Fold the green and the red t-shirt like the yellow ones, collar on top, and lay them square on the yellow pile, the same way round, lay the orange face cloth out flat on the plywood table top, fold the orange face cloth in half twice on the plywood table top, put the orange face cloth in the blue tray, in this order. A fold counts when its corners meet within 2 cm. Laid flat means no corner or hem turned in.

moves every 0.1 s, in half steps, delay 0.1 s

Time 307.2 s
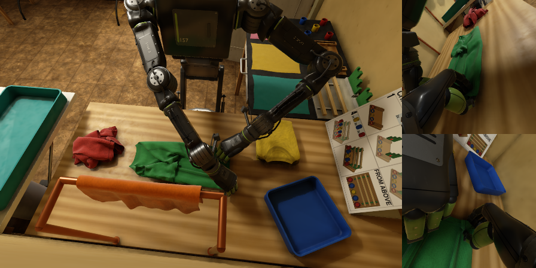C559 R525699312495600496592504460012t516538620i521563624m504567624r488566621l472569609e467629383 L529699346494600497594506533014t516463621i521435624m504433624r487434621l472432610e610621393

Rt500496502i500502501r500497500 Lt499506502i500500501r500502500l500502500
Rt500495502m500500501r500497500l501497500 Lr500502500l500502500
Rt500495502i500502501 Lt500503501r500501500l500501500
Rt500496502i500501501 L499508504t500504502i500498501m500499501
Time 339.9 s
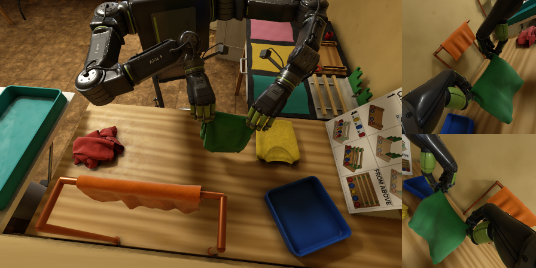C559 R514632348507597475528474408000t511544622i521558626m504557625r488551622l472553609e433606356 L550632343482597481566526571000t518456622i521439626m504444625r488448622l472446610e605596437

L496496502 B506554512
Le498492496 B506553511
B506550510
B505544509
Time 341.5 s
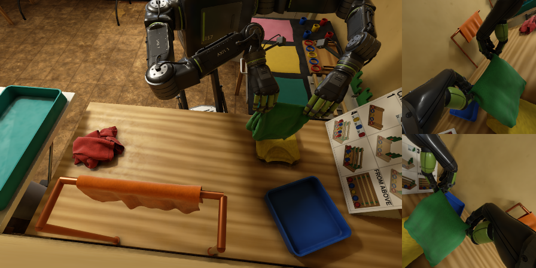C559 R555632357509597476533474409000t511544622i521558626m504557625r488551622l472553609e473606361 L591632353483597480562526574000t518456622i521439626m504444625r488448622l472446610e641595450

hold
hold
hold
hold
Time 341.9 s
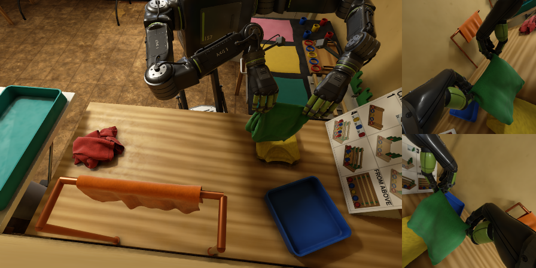C559 R555632357509597476533474409000t511544622i521558626m504557625r488551622l472553609e473606361 L591632353483597480562526574000t518456622i521439626m504444625r488448622l472446610e641595450

hold
hold
hold
hold
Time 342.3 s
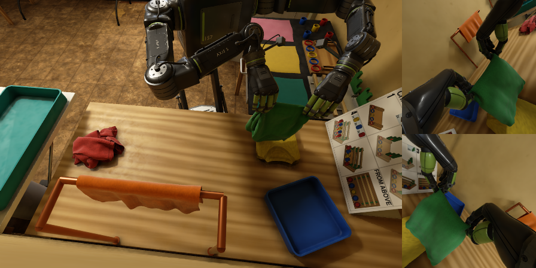C559 R554632357509597476533474409000t511544622i521558626m504557625r488551622l472553609e473606361 L591632353483597480562526574000t518456622i521439626m504444625r488448622l472446610e641595450

hold
hold
hold
hold
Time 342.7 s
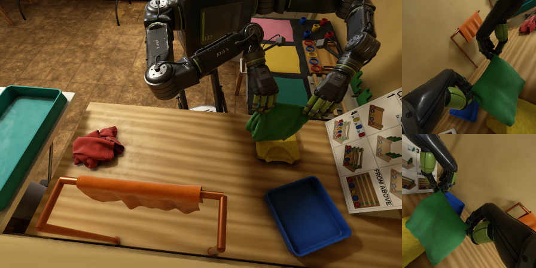C559 R555632357509597476533474409000t511544622i521558626m504557625r488551622l472553609e473606361 L591632353483597480562526574000t518456622i521439626m504444625r488448622l472446610e641595450

R503498492 L503498492
R508496481 L508498481
R512498469 L514498470
R515498462 L515498462500502500500
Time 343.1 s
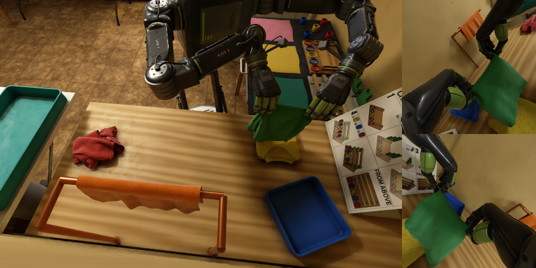C559 R557632353509597476533474409000t511544622i521558626m504557625r488551622l472553609e473606361 L593632349483597480562526574000t518456622i521439626m504444625r488448622l472446610e640596447

R515502459500502500500 L517498458
R516502457 L516500457
R516504457501500498500 L515502459
R515504459 L514504460
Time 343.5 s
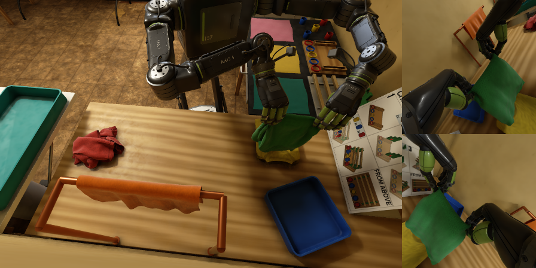C559 R561633343508597477532475409000t511544622i521558626m504557625r488551622l472553609e474606361 L597633340483597481563526573000t518456622i521439626m504444625r488448622l472446610e636598439

R515504459500500500500e507498500 L515506459500500497500e477504459
R513506458502500501500e506496502 L514506456e473500456
R511508457 L511506457
R509512457 L509508457
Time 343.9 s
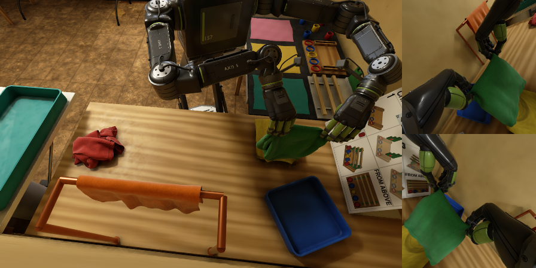C559 R564635334507597478532477408000t511544622i521558626m504557625r488551622l472553609e476606361 L601635330483597481563525573000t518456622i521439626m504444625r488448622l472446610e631599430

R509516457 L507512459
R506520460501500498500 L507518463
R504526473503500500500 L505528472
R503532485 L503536482497500500500
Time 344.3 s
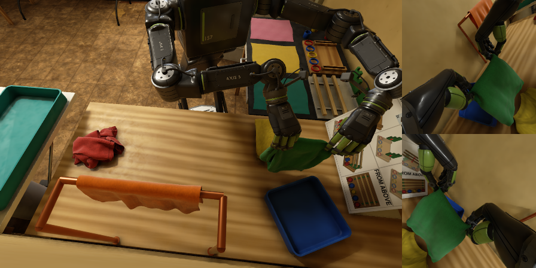C559 R566640325507598479532478408000t511544622i521558626m504557625r488551622l472553609e478609362 L603639321483597481563525573000t518456622i521439626m504444625r488448622l472446610e624602421

R502540497502500501500 L500542497
R500542507 L499542509497500500500
R498534520503500500500e502514501 L500536524496500502500
R497528532 L499528536e527514531
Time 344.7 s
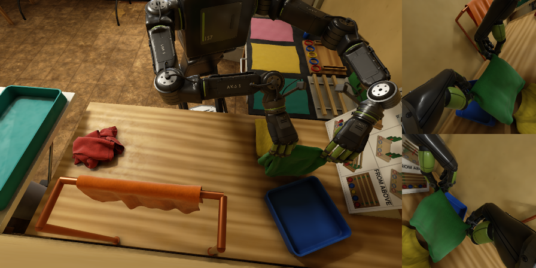C559 R567649326507598481533480408000t511544622i521558626m504557625r488551622l472553609e478613362 L603649322482596479563528573000t518456622i521439626m504444625r488448622l472446610e626608423

R497520542 L497520545499500502500
R497516545502502501500 L496514546499500502500
R497518545 L496518546
R497520545502500501500 L497518545499500502500
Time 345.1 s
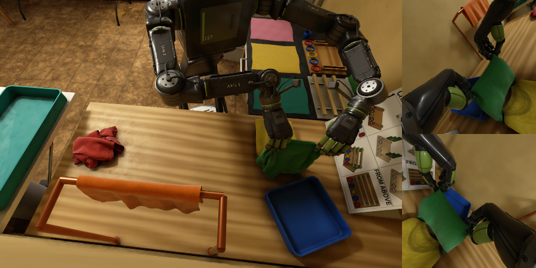C559 R567653335506598482532481407000t511544622i521558626m504557625r488551622l472553609e479616363 L604653332481596478563529572000t518456622i521439626m504444625r488448622l472446610e633610433

R499522546 L497520542
R499522543503500500500 L497522542
R500522542 L499522543
R498522540502500501500 L500522542499502502500
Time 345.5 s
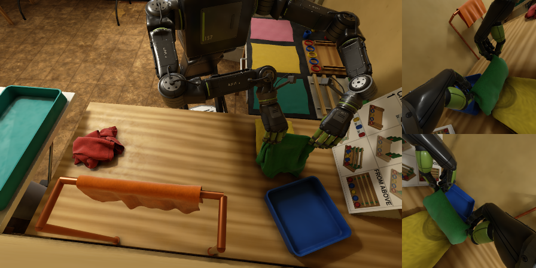C559 R567659344506598483532482407000t511544622i521558626m504557625r488551622l472553609e480620364 L604659341481595477562530572000t518456622i521439626m504444625r488448622l472446610e638612442

R499524543e511512505 L498522540e513506534
R500524542502500501500e511512505 L499524543
R498524540e510516507 L499524543
R495526541e510516507 L499526543499500502500
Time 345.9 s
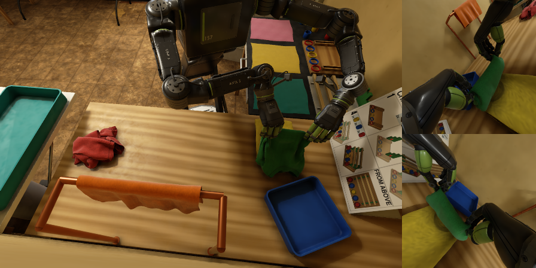C559 R568665353505599484532483407000t511544622i521558626m504557625r488551622l472553609e482623365 L604664350480595477563531572000t518456622i521439626m504444625r488448622l472446610e641613450

R495524541 L498524540
R496524539502500501500 L497524542
R498524540 L498524540
R496524539503500500500 L498526540
